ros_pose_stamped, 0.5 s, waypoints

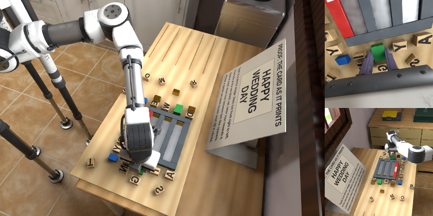R 745 41 35, -1 0 -100, 96 27 -1, 29. Base. Camera 897 -122 710, -28 49 -82, 81 58 7
pose: {position: {x: 0.7451, y: 0.0413, z: 0.0349}, orientation: {x: -0.602, y: -0.798, z: 0.002, w: 0.003}}
gripper: {position: 0.0287}
base: {forward: 0.0000, left: 0.0000, turn_left: 0.000}

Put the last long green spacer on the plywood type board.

pose: {position: {x: 0.7445, y: 0.0417, z: 0.0320}, orientation: {x: -0.602, y: -0.798, z: -0.001, w: 0.006}}
gripper: {position: 0.0397}
base: {forward: -0.0002, left: -0.0001, turn_left: 0.000}
